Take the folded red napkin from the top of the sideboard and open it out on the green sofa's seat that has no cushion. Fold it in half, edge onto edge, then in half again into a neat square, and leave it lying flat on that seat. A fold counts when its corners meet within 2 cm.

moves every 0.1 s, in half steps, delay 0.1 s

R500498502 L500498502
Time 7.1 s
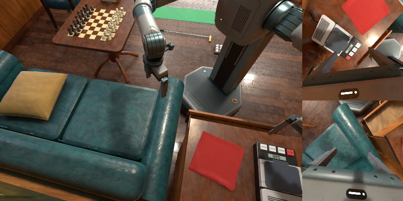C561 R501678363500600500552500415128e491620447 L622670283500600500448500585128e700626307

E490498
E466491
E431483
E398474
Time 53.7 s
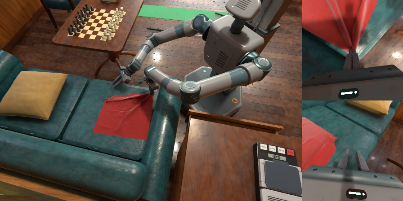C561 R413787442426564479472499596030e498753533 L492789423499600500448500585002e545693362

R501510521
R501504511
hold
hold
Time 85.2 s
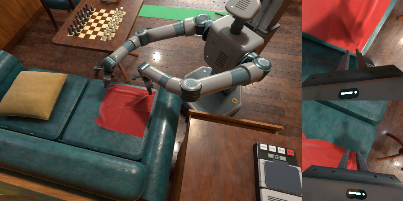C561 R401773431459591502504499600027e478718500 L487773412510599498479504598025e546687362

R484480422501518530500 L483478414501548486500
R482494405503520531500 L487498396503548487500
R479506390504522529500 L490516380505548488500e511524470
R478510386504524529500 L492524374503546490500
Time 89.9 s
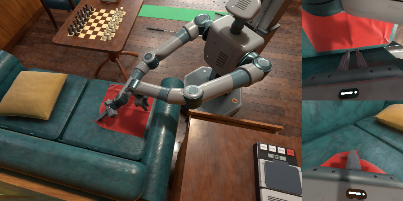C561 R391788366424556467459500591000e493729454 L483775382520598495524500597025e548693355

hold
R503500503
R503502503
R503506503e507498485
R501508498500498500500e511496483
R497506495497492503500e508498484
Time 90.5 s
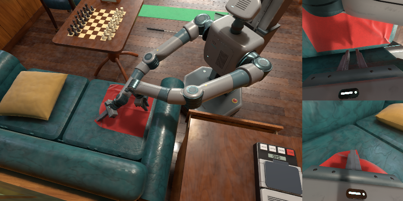C561 R391789366424556466459500591000e493729453 L483775382520598495524500597025e548693355

R492502488495486506500
R484502484494478511500
R482502480493472512500
R484500482491470514500
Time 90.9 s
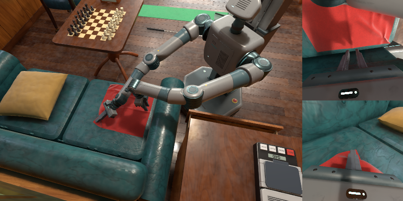C561 R388789363426550456449500586000e495729451 L483775382520598495524500597025e548693356

R489498485493474512500e535514451
R494494492495482509500e530510460
R498486499498490506500e503502497
R501476506e475494539
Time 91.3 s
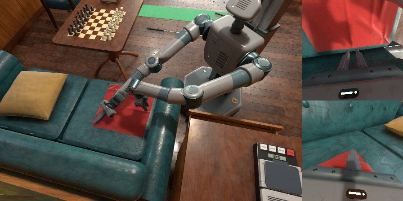C561 R386789361429546447441500580000e498731445 L483776382520598495524500597025e548693356

R502468510497498503500e462488559
R507464514500500500500
R513464531502510494500
R518460551506520489500
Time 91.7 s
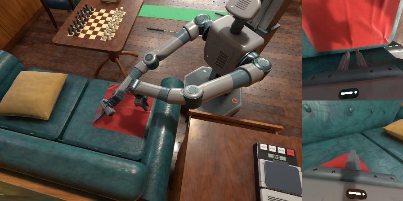C561 R386785362428546447441500581000e492728455 L483775382520598495524500597025e548693355

R521454572507530485500
R524450582510536482500
R522456577510534482500
R519466565510530485500
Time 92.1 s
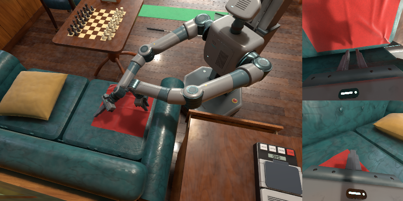C561 R389777375424555464458501591000e484723469 L483775382520598495524500597025e548693355

R514478543507520488500
hold
R505494509
hold
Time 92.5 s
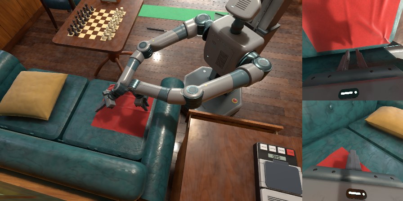C561 R390775379425559471464500593000e483720472 L483775382520598495524500597025e548693355

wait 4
R501498498 L503498500
L504498498
hold
hold
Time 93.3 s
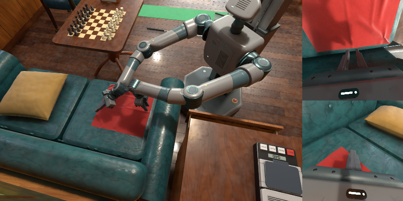C561 R390775379425559471464500593000e483720471 L483775382520598495524500597025e548693355

hold
R506496518502504494500
R509498539503510487510
R514496568505516478506
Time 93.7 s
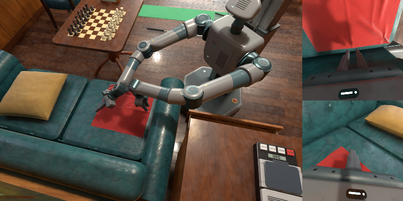C561 R391775382426562473467501594010e483719472 L483775382520598495524500597025e548693355

R519498593507522469497
R523498607508526462500
R526498617509528458505
R527498618509528458500
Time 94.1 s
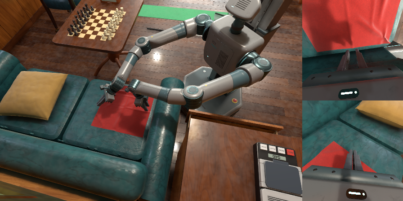C561 R394776399437576485480502598007e480716481 L483775382520598495524500597025e548693355

R528498617509528458500
R527500615507528457500
R528502614507528457500
R528510608504528457500
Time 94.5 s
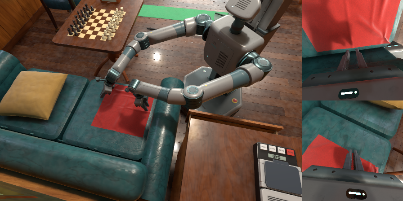C561 R397776417454589497495501600007e478712488 L483775382520598495524500597025e548693355

R526516604502528457504
R525524598500528456500
R525526596497528456500
R526528591497526459500
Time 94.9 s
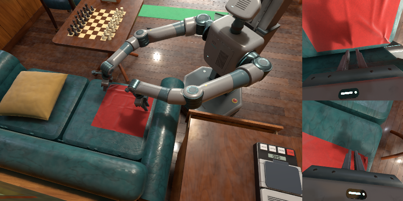C561 R401779431473596501509501600011e478712491 L483775382520598495524500597025e548693355

R525528586496524463500
R521526569499518473500
R516524550
R510516529501504493500
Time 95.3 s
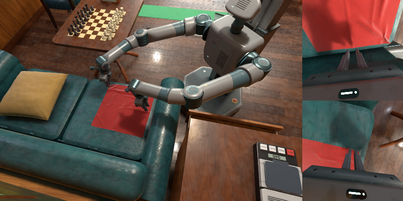C561 R404785443490600502520500598011e478713494 L483775382520598495524500597025e548693355

hold
hold
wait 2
R503506497
R504518495
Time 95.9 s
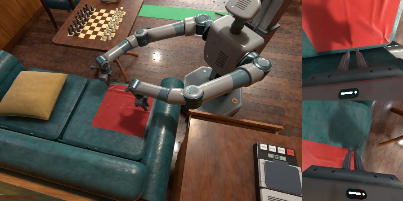C561 R404786444491600502520500598011e478714495 L483775382520598495524500597025e548693355

R504524495
R503526497500500500506
R503520500
R503516503500500500510
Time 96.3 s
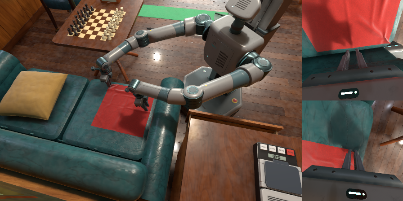C561 R404790443491600502520500598017e478716494 L483775382520598495524500597025e548693355

R503510505
R503506505500500500504
R505504507
R503504505500500500504
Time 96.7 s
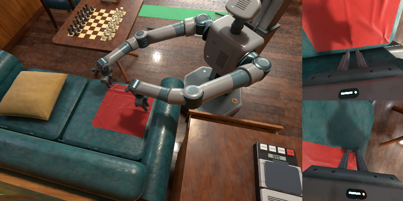C561 R404792444491600502520500598025e478716494 L483775382520598495524500597025e548693355

R505504507
R503504505500500500503
hold
hold
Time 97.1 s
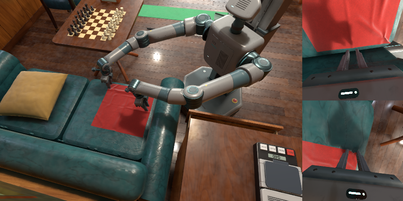C561 R404792445491600502520500598032e478717495 L483775382520598495524500597025e548693355

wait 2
R503496503
R502484501500500503500
R500462497501500508500
R496438486503500515497
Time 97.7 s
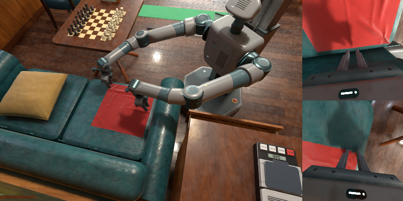C561 R404790445490600502520500598032e478716496 L483776382520598495524500597025e548693355

R491424470505500525500
R488424451508500535500
R485434433510500542500
R482442415509500546500
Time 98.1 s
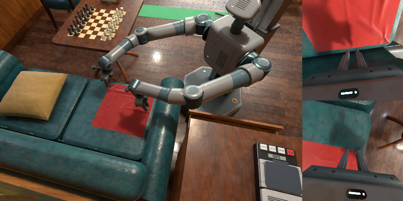C561 R402779439474597506520500598029e477712498 L483775382520598495524500597025e548693355

R479458400509502546500
R476470387509502546500
R475486376510504544500
R475498370510504542500
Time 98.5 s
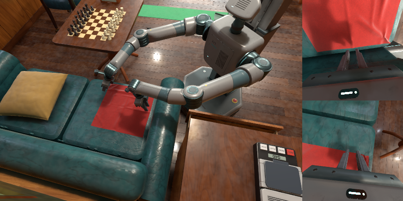C561 R398774422452587511522500598029e478711486 L483775382520598495524500597025e548693355

R479504381508504535500
R482506402506504528500
R490504440
hold
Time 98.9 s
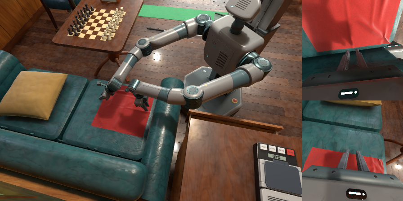C561 R395775405439578515524500597029e484713466 L483775382520598495524500597025e548693355

R499498492501500506500
hold
hold
hold
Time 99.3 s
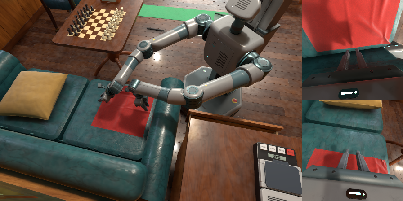C561 R395775404437576515524500597029e484713464 L483775382520598495524500597025e548693355

R503512503 L504512501
R502528504 L506532502
R503552505 L509558505
R503568505 L512576505
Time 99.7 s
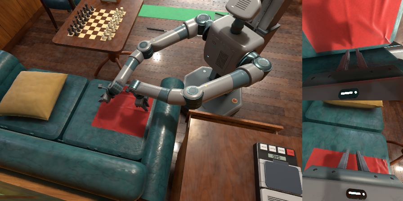C561 R395779405437576515524500597029e485715464 L484779382520598495524500597025e548695355

R503566505 L512574505
R505556504 L507562504
R503536503 L504540501
R504522501 L504524501
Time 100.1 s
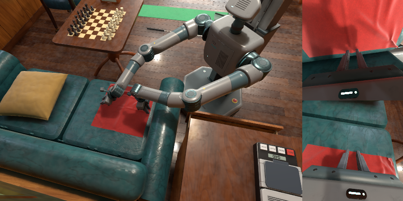C561 R395789405437576515524500597029e486720463 L485790383521598495524500597025e548702355

R502510501 L503512500
R503502500500500500497
L503504500500500500497
L502504501500500500508
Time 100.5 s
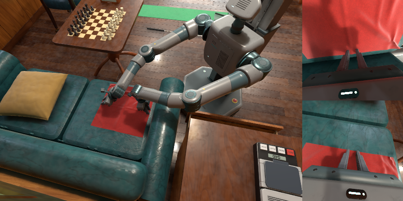C561 R395790405437576516524500597027e487721462 L485791383520598495524500597023e548703355

L503504500500500500490e498498506
Le498498506
L503504500500500500509
hold
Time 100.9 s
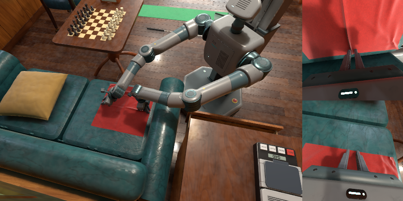C561 R395790405437576516524500597027e487721462 L485791383520598495524500597019e548702356

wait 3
L503502500
R502504501500500500490 L503502500500500500490
R502504501500500500490 L503502500500500500490
R502504501500500500490 L503502500500500500491
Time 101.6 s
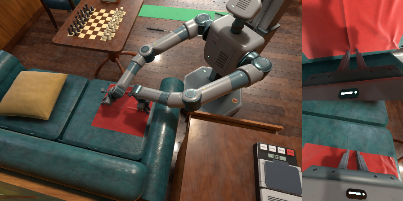C561 R395790405437576516524500597017e487721462 L485791383520598495524500597014e548702356

R502504501500500497492 L503502500500500500493
R503504503500500497494 L502502501500500500495
hold
R503502503500500500495 L502502501
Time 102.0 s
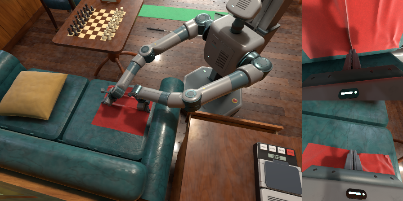C561 R395790405437576516524500597003e487721462 L485791383520598495524500597002e548702355

hold
hold
hold
hold
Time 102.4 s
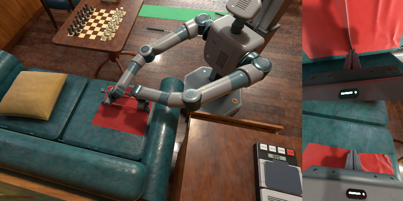C561 R395790405437576516524500597002e487721462 L485791383520598495524500597002e548702356

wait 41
L502500501
R503494503 L502492501
R503482503 L502480501
R502462501 L503462500
R502446501 L503446500
R503450500 L503454500
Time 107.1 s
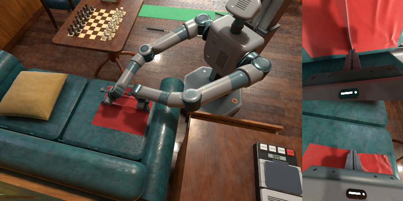C561 R395786405437576516524500597002e486718463 L485787383520598495524500597002e548699355

L503470500
hold
hold
hold
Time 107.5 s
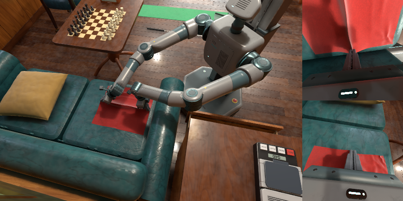C561 R395783405437576516524500597002e485717464 L485784383520598495524500597002e548697354

R504478508 L504480508
R506458515 L506460515
R508428528 L508430528
R509404536 L512406536e499444507
R511390540 L514390543
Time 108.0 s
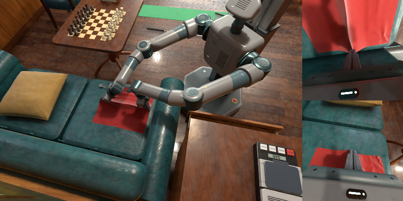C561 R396774408437576516524500597002e482713471 L486775386520598495524500597002e549692354

R513382544e478440562 L516386547
R513386550 L515388551
R517390558 L517394558
R518404572 L521406572
